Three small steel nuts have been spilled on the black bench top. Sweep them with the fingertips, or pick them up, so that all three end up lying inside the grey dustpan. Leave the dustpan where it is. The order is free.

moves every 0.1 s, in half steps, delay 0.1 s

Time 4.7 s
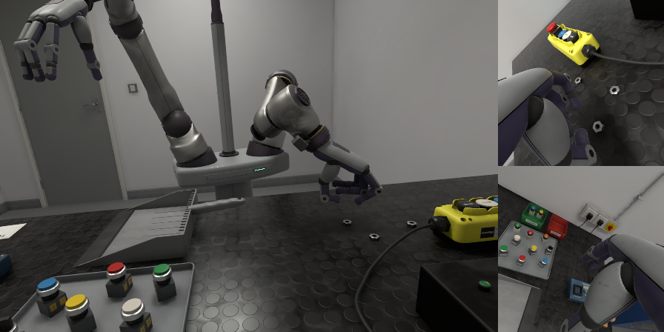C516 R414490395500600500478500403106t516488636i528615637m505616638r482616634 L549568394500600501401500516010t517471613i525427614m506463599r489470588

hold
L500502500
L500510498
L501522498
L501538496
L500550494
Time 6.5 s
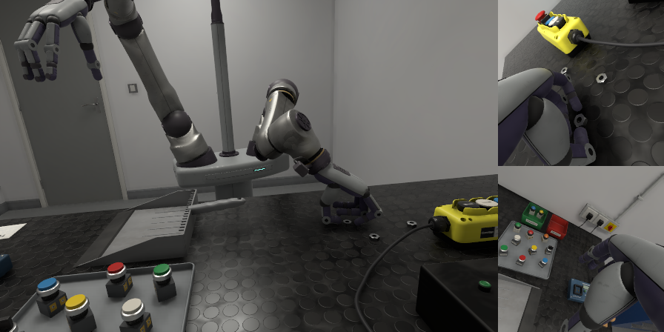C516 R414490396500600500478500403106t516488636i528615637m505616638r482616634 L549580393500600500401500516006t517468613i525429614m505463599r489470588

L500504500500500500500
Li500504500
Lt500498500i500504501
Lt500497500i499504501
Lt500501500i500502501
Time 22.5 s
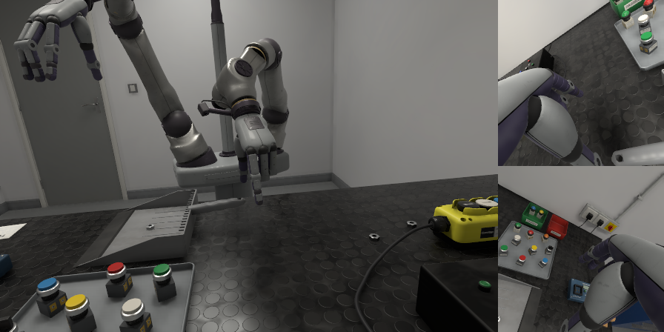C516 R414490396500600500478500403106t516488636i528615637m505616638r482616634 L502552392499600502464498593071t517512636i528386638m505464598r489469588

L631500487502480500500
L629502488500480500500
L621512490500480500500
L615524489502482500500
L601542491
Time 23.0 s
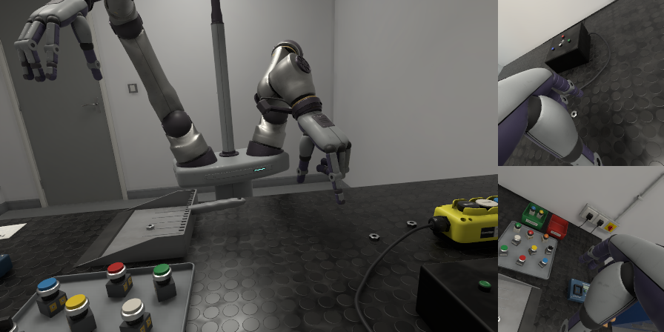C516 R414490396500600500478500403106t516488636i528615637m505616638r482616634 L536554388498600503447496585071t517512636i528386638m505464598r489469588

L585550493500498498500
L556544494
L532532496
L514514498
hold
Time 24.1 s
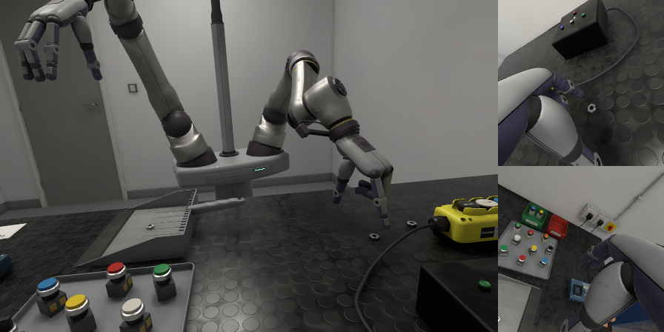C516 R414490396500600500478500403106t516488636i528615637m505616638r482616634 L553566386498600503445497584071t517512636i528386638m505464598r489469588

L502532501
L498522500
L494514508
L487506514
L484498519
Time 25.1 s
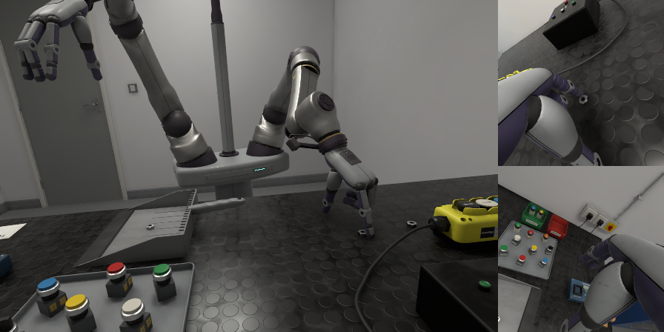C516 R414490396500600500478500403106t516488636i528615637m506616638r482616634 L548574392498600503445497584071t517512636i528386637m505464598r489469588

L492486508t500491501i499508501
L501472498500496500500t500487501i499511501
L514470476498478499500i499511500
L522480457497460497500i499510499
L522492457497458497500i499510497
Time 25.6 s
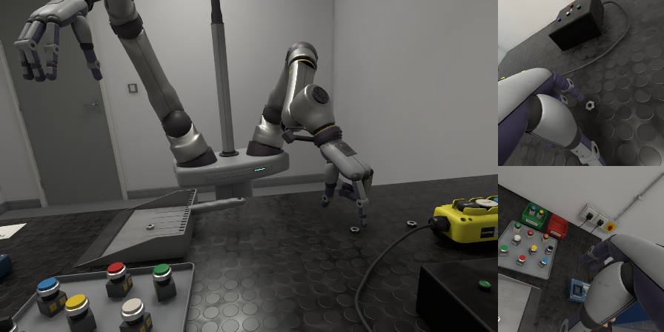C516 R414490396500600500478500403106t516488636i528615637m505616638r482616634 L548569392499600502440498580054t517501638i527397639m505464598r489469588

L518498466497466497500t499497498i499511489
L510500483499480496500t500494498i499513479
L502500493t500490492i499512479
Lt500488483i499511486
L500502500500500500500t500488481i499510494
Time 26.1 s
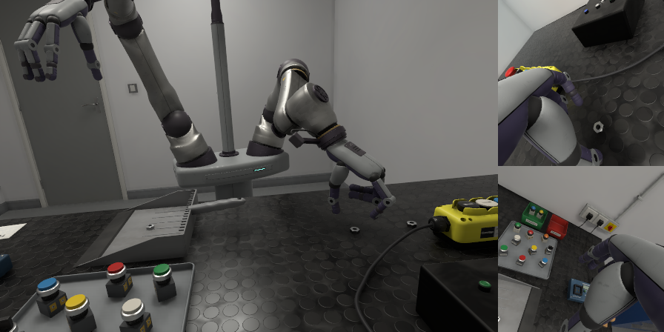C516 R414490396500600500478500403106t516488636i528615637m505616638r482616634 L552567385500600500422500562035t517491635i526416620m505464598r489469588

Lt500489485i500503498
Lt500490491i500504499
Lt500497498i500502500
Lt500502501i500504500m500501498r500501497
Lt500498499i500501501m500499500r500500499
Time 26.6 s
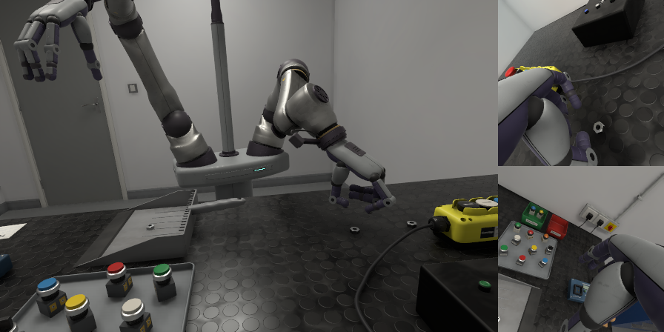C516 R414490396500600500478500403106t516488636i528615637m505616638r482616634 L552568385500600500422500562014t517475614i525425614m506464598r489469588

L498502499t500497499i500501500m500500499
L497518497m500500498r500500498
L497536497t500499499m500500501r500500501
L497550497m500500501r500500501
L497552497t500499499i500501499m500501499r500500499
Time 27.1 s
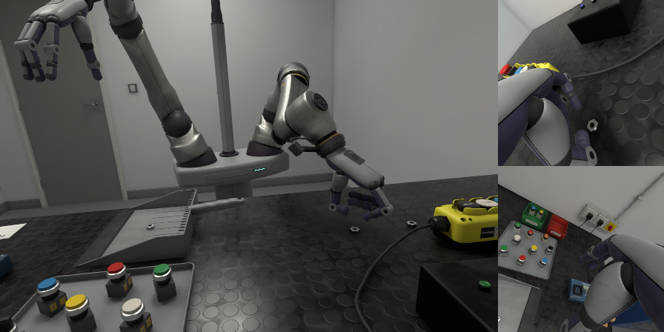C516 R414490396500600500478500403106t516488636i528615637m506616638r482616634 L551573385500600500422500562012t517473614i525426614m505464597r489470587

L498542499i500501500m500500501r500500501
L500524498t500499499i500499500
L500512500i500499501
hold
hold
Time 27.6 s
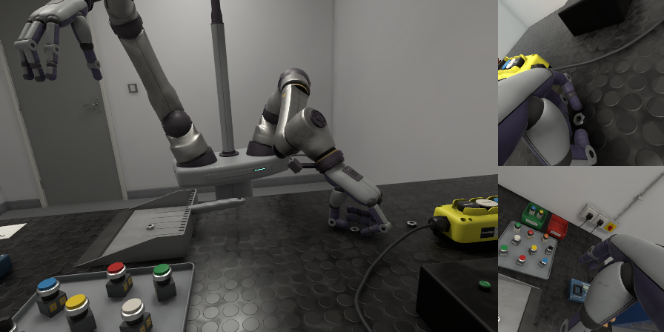C516 R414490396500600500478500403106t516488636i528615637m505616638r482616634 L550580384500600500422500563010t517472613i525427613m506464599r489470588

Lt500498500i500502501
L500502500t500495500i500504501
hold
Lt500496500i499504500
Lt500497500i499505500
hold
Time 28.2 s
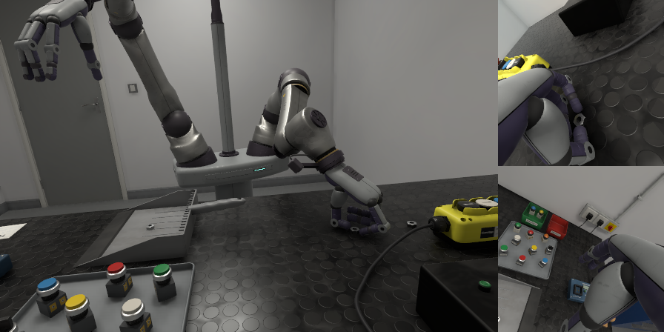C516 R414490396500600500478500403106t516488636i528615637m506616638r482616634 L550580384500600500422500562003t517467613i525431614m506464599r489470588

Lt500498500i500504501
Lt500497500i500504501
Li500504501
Lt500501499i500500499m500500499r500500499
Li500500499m500501496r500500497
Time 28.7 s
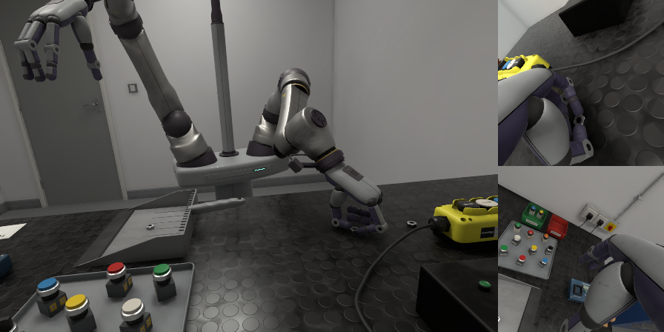C516 R414490396500600500478500403106t516488636i528615637m506616638r482616634 L550580384500600500422500562000t517465613i524436615m505464599r489470588

L500500502r500501496
L500494500t501498500i500502500m500501496r500501496
L500486500m500501497r500501497
L500480500t500498500
L498470500
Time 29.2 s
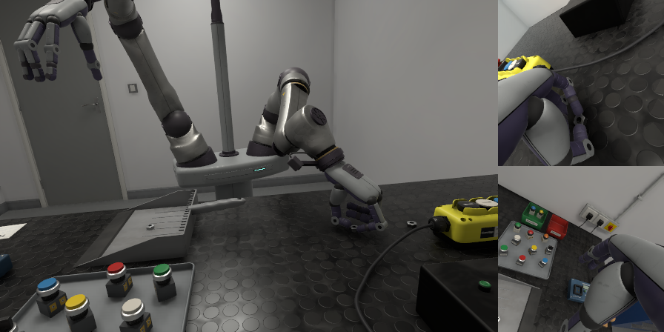C516 R414490396500600500478500403106t516488636i528615637m506616638r482616634 L550578384500600500422500562000t518465613i524436614m505465593r489471583

L492460500m500500499r500500499
L486448502
L480442503
L476442502
L476450504
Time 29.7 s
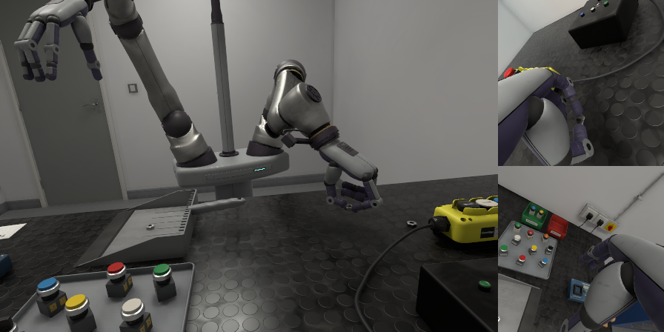C516 R414490396500600500478500403106t516488636i528615637m506616638r482616634 L547566385500600500422500562000t517465613i524436614m505466592r489471582

L478462504
L486478502
L492488500
hold
hold
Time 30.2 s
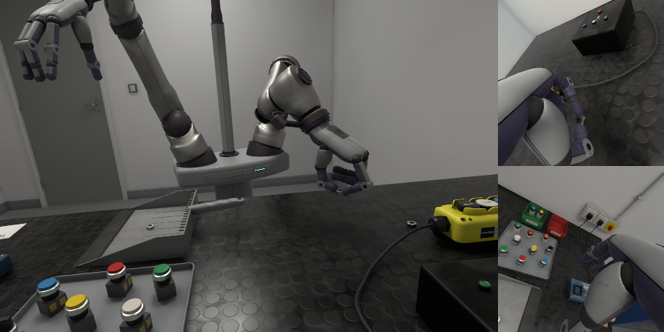C516 R414490396500600500478500403106t516488636i528615637m505616638r482616634 L543558385500600500422500562000t517465613i524436614m505466592r489471582

hold
L484500502500506500500
L464500505500514500500
L432498509500524500500
L404500512500534500500
L382498514500542500500
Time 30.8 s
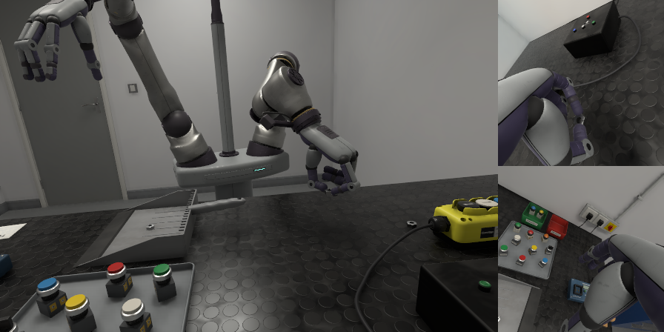C516 R414490396500600500478500403106t516488636i528615637m505616638r482616634 L535558387500600500429500570000t517465613i524436614m506466592r489471582

L372498516500544502500
L370498517500546502500
L368498517500548502500
L370498515500546502500
L368498515500546502500
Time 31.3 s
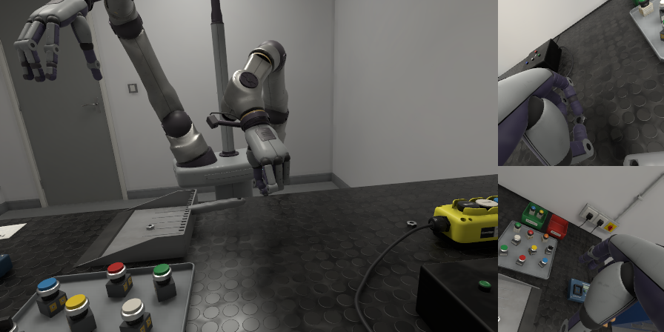C516 R414490396500600500478500403106t516488636i528615637m505616638r482616634 L502558391501600500463500593000t517465613i524436614m506466592r489471582

L370500517500546502500
L370498517500546500500
L368498517500546500500
L370498515500546502500
L370498515500546502500
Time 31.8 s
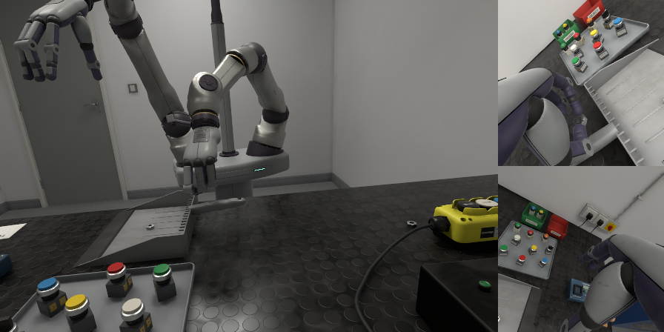C516 R414490396500600500478500403106t516488636i528615637m505616638r482616634 L466557397501600500505500600000t517465613i524436614m505466592r489471582

L372500516500546502500
L386512515500544502500
L404532512500538500500
L436566508500524500500
L470590504
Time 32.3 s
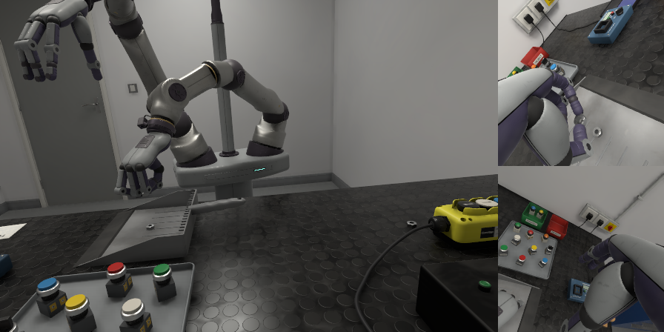C516 R414490396500600500478500403106t516488636i528615637m505616638r482616634 L434560401500600500544500590000t517465613i524436614m506466592r489471582

L492584500
L498560500
L502540500
L502524500
L500512500
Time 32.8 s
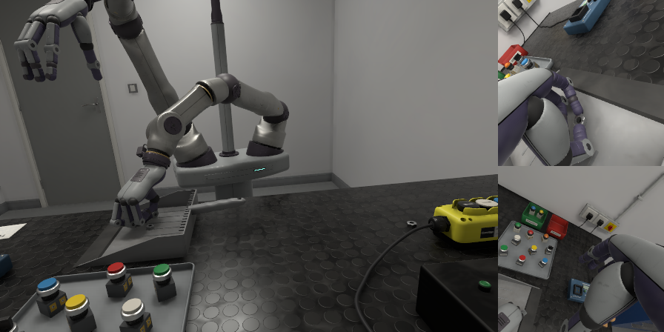C516 R414490396500600500478500403106t516488636i528615637m506616638r482616634 L430578402500600500547500588000t517465613i524436614m506466592r489471582

hold
hold
L502506500i500501500
L502504500t501500500i500500501
L502502500t500501500i500499500
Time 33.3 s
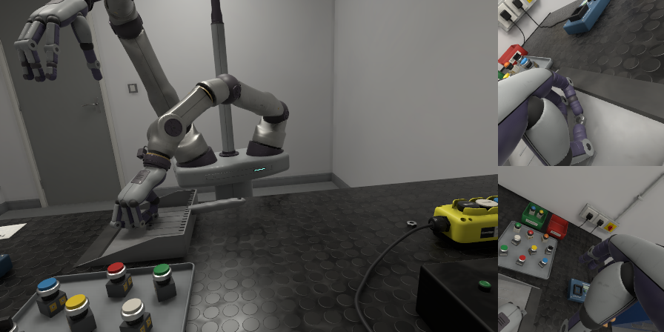C516 R414490396500600500478500403106t516488636i528615637m506616638r482616634 L430579402500600499547501588000t517465613i524436613m506466592r489471582

Lt500502500i500498500
L500502502t500503501i500497500
Lt500504501i500496500
Lt500508502i501491501m500499503r500500502
Lt500508502i501490501m500499504r500499504
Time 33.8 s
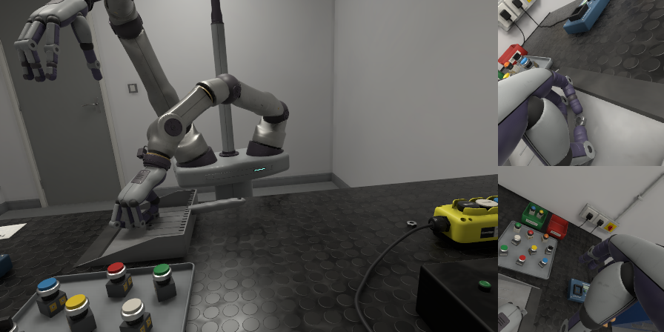C516 R414490396500600500478500403106t516488636i528615637m506616638r482616634 L430579402500600500547500588002t517468613i525433613m505466592r489471582

Lt500507501i501491501m500499505r500499505
L500500500t500504500i501494501m500499504r500499504
L500486500t500500499i500499501r500499503
L500466500i500502500m500500499r500500499
L500434498t500498499m500501497r500501497
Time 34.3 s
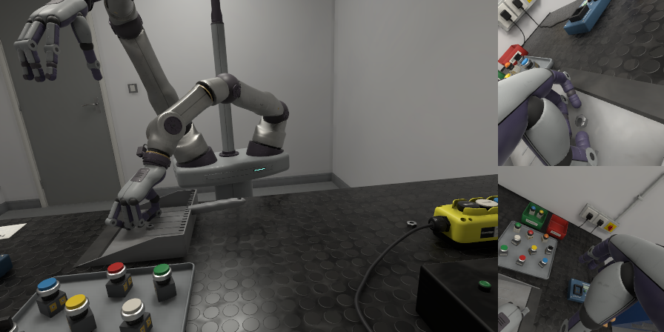C516 R414490396500600500478500403106t516488636i528615637m506616638r482616634 L430577402500600500547500588014t517474614i525423614m506464598r489469588

L506410499t501499501i500501500
L527398499t502506512i500492513m500500499r500500499
L556404500502494500500t502520522i502475524m500499502r500499502
L593440499502478500500t499534520i503464521m500499503r500499503
L617476497502464500500t497531511i502473511m500499503
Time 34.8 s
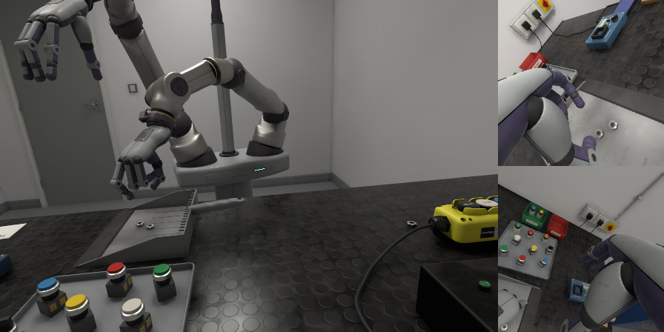C516 R414490396500600500478500403106t516488636i528615637m505616638r482616634 L439554401500600500544500590032t520485631i526409634m505464596r489470586

L629494496502462500500t498519502
L631500495500466500500t499509499i500495499
L633500497500468500500
L630500498502468500500i500497499
L629500496502468500500
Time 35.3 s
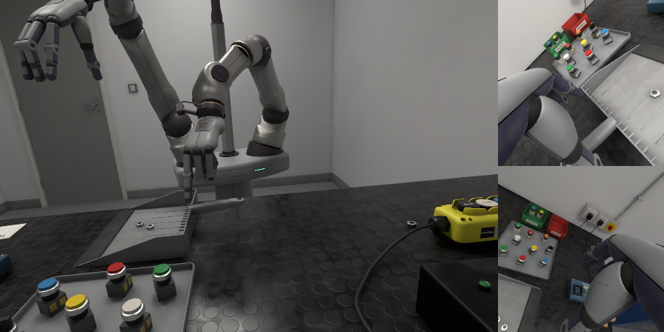C516 R414490396500600500478500403106t516488636i528615637m506616638r482616634 L473552400499600501512499599070t517512636i528387638m506464599r489469588

L631500495502468500500
L631500497500468500500
L630500498500468498500
L629500496501468498500
L631500495502466500500
